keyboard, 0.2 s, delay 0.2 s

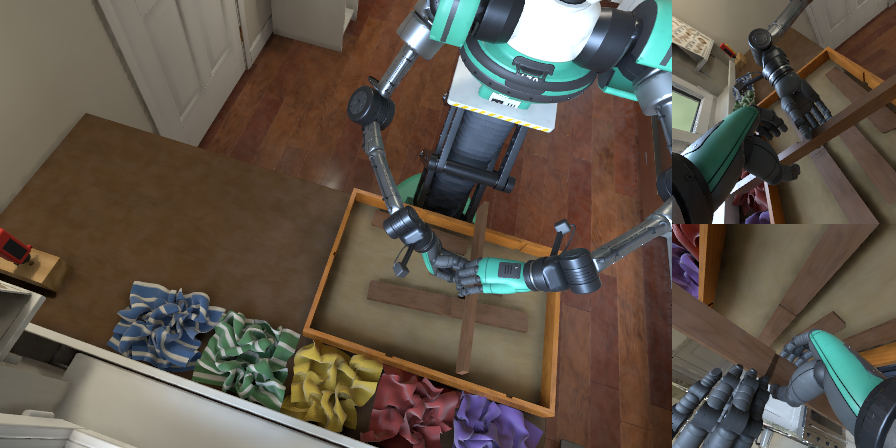R 379 875 349, 95 0 -30, 0 100 0, 44, tips 15 18 124, 21 77 126, 4 77 125, -13 77 122, -28 72 109. L 377 830 310, 0 100 0, 95 0 -30, 56, tips 15 -11 124, 21 -82 125, 4 -82 125, -12 -83 121, -28 -85 109. Base. Camera 1764, 6 88 47, 100 -7 0

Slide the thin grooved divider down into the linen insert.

R> x15 L> f5 w1
